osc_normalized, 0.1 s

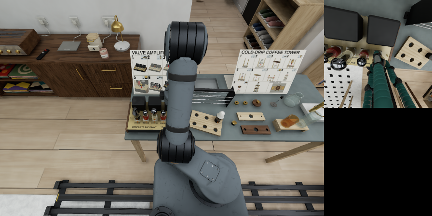R 416 114 122, 0 0 -100, 78 -62 0, 41. Base. Camera 7 169 828, 53 1 -85, 1 -100 0

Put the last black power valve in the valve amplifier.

[0.000, 0.000, 0.012, 0.000, 0.000, 0.000, 0.45, 0.000, 0.000, 0.000]
